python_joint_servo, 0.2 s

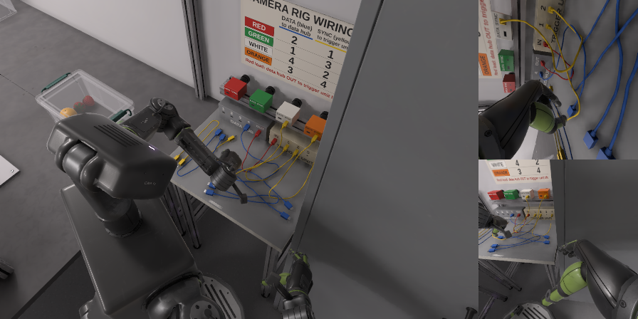R joints 54 82 -90 138 -142 21 -101, 311 -145 136, -14 61 -78, 98 22 0, 96, tips 15 -12 123, 21 106 124, 4 106 125, -13 107 122, -28 104 102. L joints 54 44 -94 117 16 -113 78, 379 285 43, -18 59 -79, -95 -30 0, 10, tips 15 -29 124, 15 -64 125, 7 -44 74, -10 -40 66, -21 -39 60. Torso joints 469. Base. Camera 61 -356 1085, 30 50 -81, 85 -53 -1
right.servo_j([0.944, 1.424, -1.579, 2.405, -2.484, 0.365, -1.766])
right.gripper.move(0.096)
right.move_thumb(0.015, -0.012, 0.123)
right.move_index(0.021, 0.106, 0.124)
right.move_middle(0.004, 0.106, 0.125)
right.move_ring(-0.013, 0.107, 0.122)
right.move_little(-0.028, 0.104, 0.102)
left.servo_j([0.943, 0.768, -1.634, 2.040, 0.281, -1.975, 1.370])
left.gripper.move(0.010)
left.move_thumb(0.015, -0.029, 0.124)
left.move_index(0.015, -0.064, 0.125)
left.move_middle(0.007, -0.044, 0.074)
left.move_ring(-0.010, -0.040, 0.066)
left.move_little(-0.021, -0.039, 0.060)
torso.move(0.469)
base.move(0.000, 0.000, 0.000)

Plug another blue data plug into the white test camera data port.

left.servo_j([0.913, 0.707, -1.611, 1.956, 0.297, -1.997, 1.410])
left.gripper.move(0.005)
left.move_thumb(0.015, -0.032, 0.124)
left.move_index(0.015, -0.060, 0.125)
